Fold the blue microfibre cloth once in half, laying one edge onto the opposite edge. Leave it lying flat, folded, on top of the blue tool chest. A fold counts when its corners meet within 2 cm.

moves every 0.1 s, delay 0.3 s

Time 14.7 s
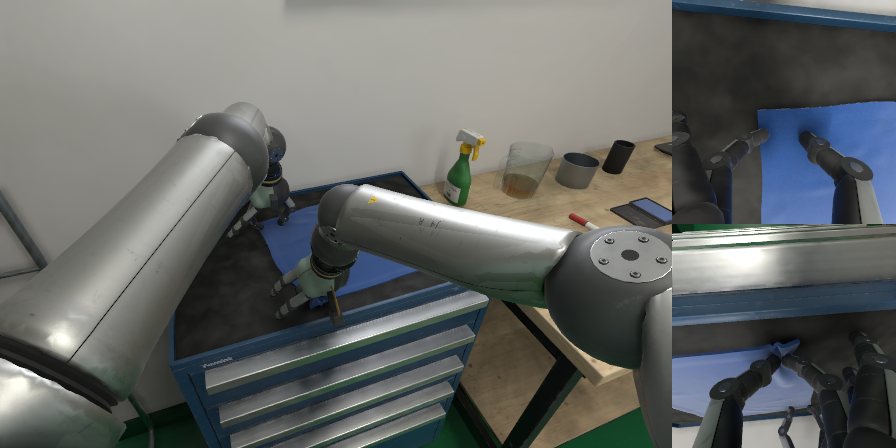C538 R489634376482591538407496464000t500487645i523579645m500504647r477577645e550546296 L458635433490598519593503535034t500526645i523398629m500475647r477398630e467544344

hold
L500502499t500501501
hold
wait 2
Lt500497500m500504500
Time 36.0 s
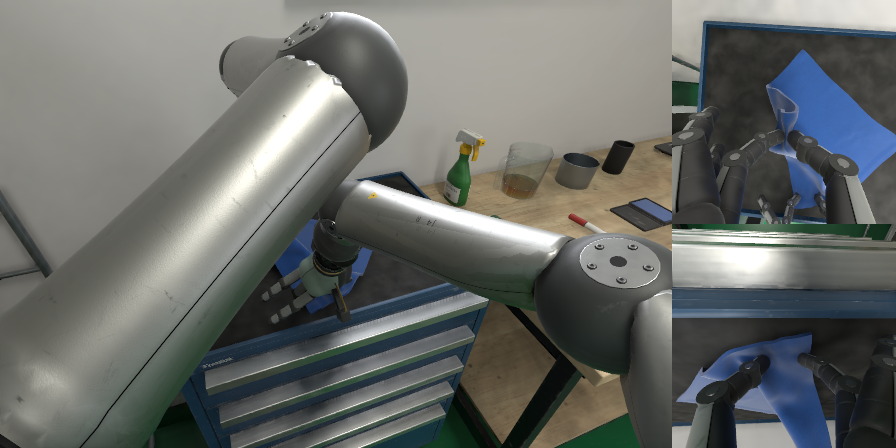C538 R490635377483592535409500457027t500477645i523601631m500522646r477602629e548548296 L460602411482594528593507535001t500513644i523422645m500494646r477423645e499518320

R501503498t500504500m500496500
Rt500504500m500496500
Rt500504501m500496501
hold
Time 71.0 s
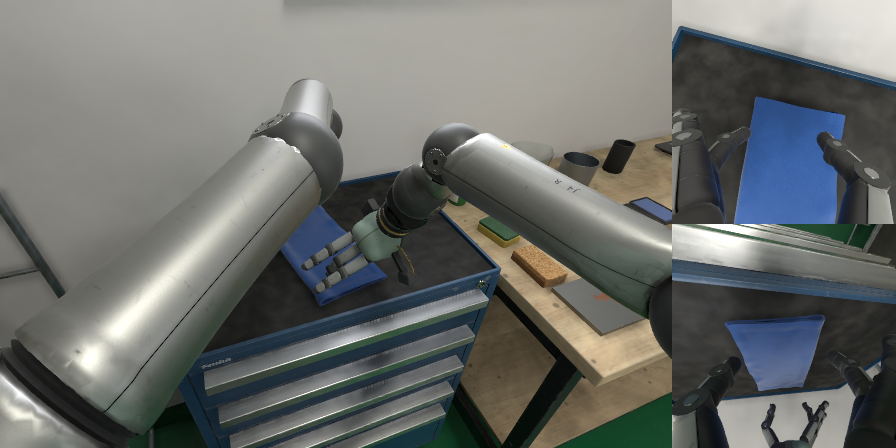C538 R510613377467588534417490445099t500441645i523602629m500558646r477603629e577551292 L469613433466588533582511556076t500548645i523402633m500454647r477400631e491537332

R505480481501500500500 L486481484
R504486487 L491487490
R502492492 L495492494
R500497495 L498496496
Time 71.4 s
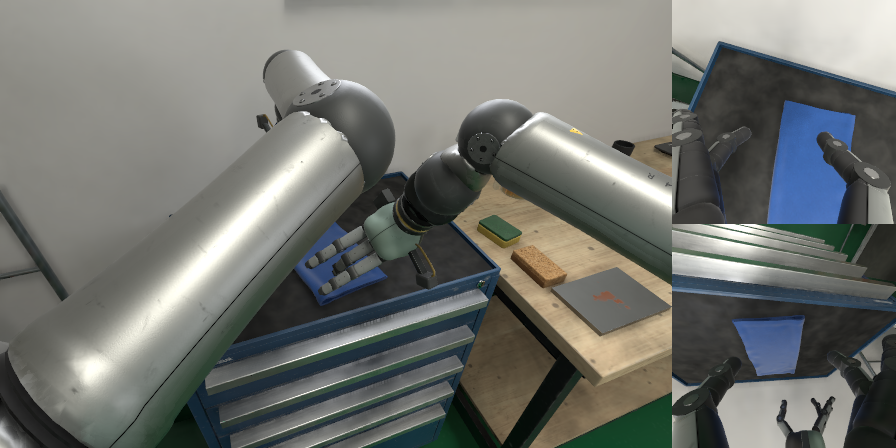C538 R513602366466586537417492444099t500441645i523602629m500558646r477603629e588548289 L461602425467588534582509556076t500548645i523402633m500454647r477400631e499529325

hold
hold
hold
R501499499
L500499499
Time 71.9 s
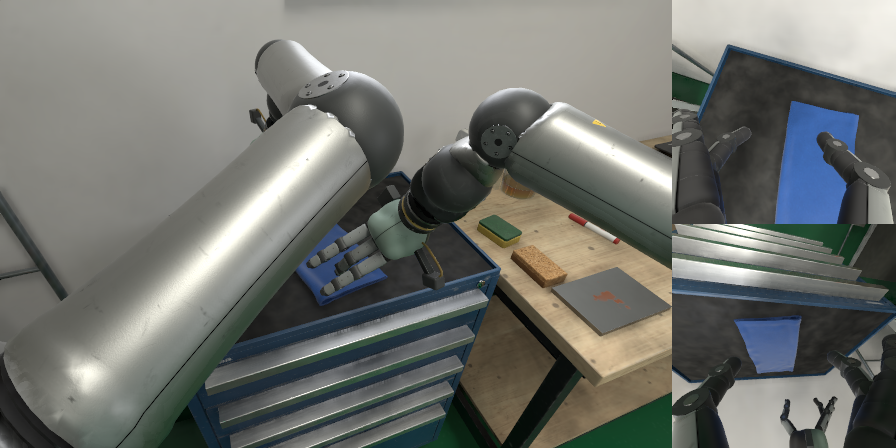C538 R513600364466587537417492444099t500441645i523602629m500558646r477603629e589547288 L460600424466588534582510557076t500548645i523402633m500454647r477400631e499528324

L500500501
R500499498
L500499499
L500498498501500500500
hold
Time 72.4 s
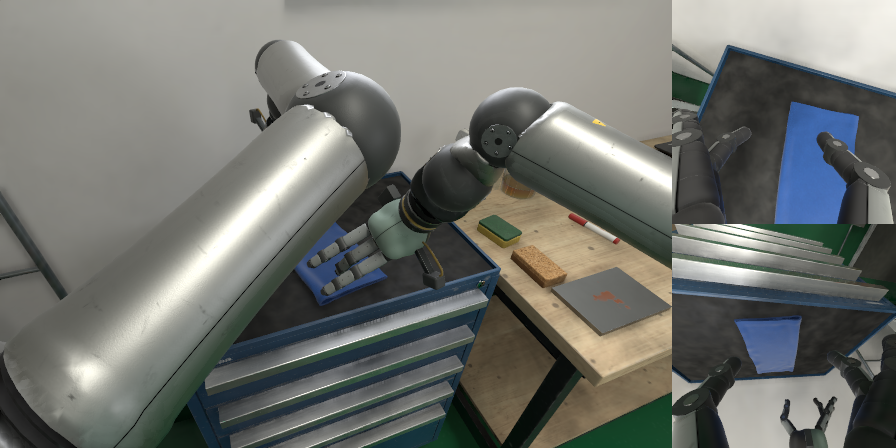C538 R513600364466587537417492444099t500441645i523602629m500558646r477603629e589547288 L460600425466588534582510557076t500548645i523402633m500454647r477400631e499528325

hold
hold
hold
hold
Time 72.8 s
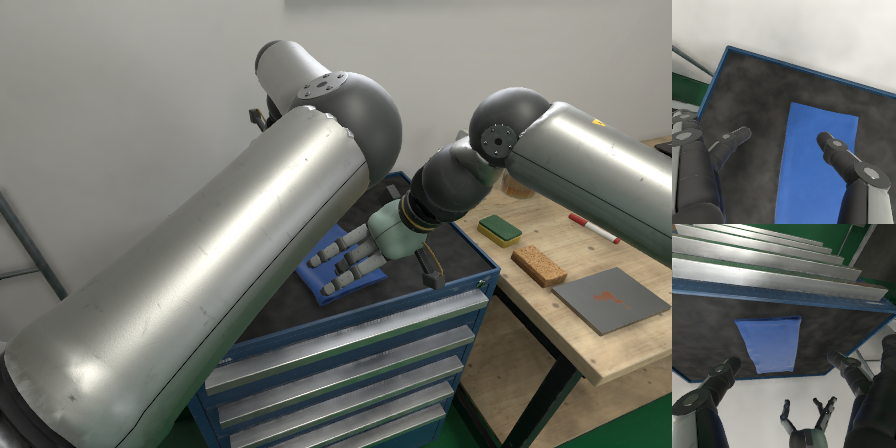C538 R513600364466587537417492444099t500441645i523602629m500558646r477603629e589547288 L460600424466588534582509557076t500548645i523402633m500454647r477400631e499528324

hold
hold
hold
hold
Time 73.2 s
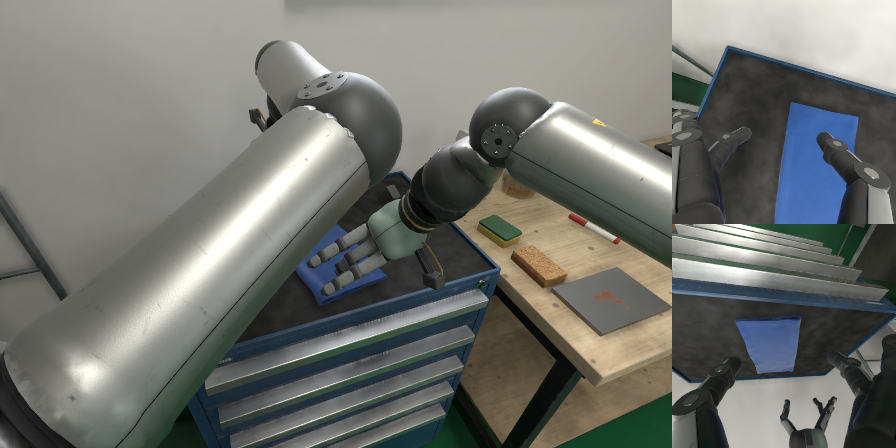C538 R513600364466587537417492444099t500441645i523602629m500558646r477603629e589547288 L460600424466588534582509557076t500548645i523402633m500454647r477400631e499528324

hold
hold
hold
hold
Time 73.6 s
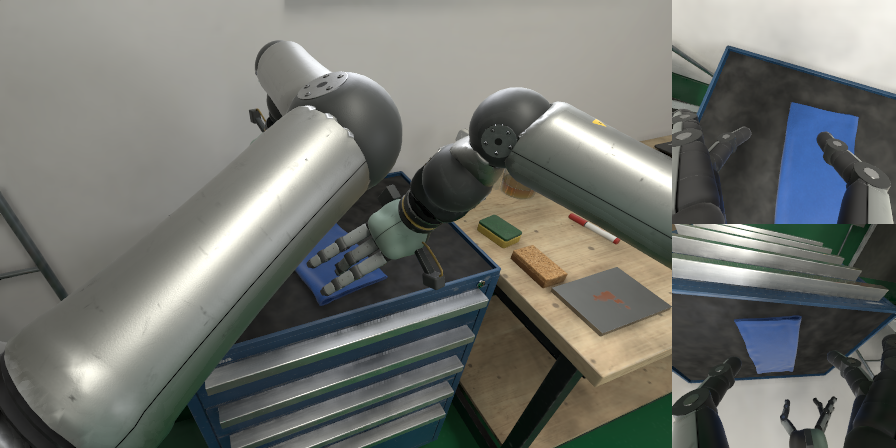C538 R513600364466587537417492444099t500441645i523602629m500558646r477603629e589547288 L460600425466588534582509557076t500548645i523402633m500454647r477400631e499528324

done
